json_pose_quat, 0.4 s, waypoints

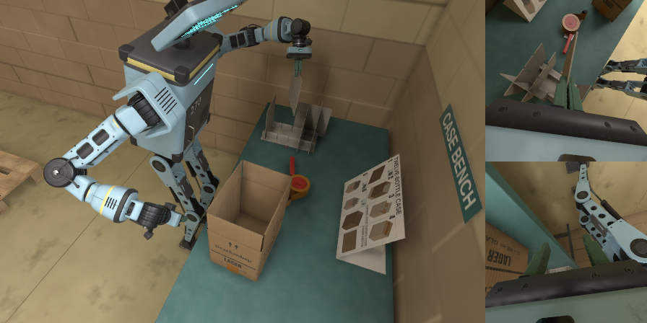R 140 -376 107, 5 57 -82, -100 9 0, 60. L 429 372 408, 19 -50 -85, -93 -37 1, 2. Base. Camera 554 -892 1070, -20 67 -72, 95 32 4
{"right": {"position": [0.140, -0.376, 0.107], "rotation": [0.224, -0.642, 0.704, 0.204], "gripper": 0.060}, "left": {"position": [0.429, 0.372, 0.408], "rotation": [0.159, 0.795, -0.540, 0.227], "gripper": 0.002}, "base": [0.000, 0.000, 0.000]}

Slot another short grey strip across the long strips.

{"left": {"position": [0.485, 0.349, 0.407], "rotation": [0.085, 0.911, -0.307, 0.263], "gripper": 0.000}}
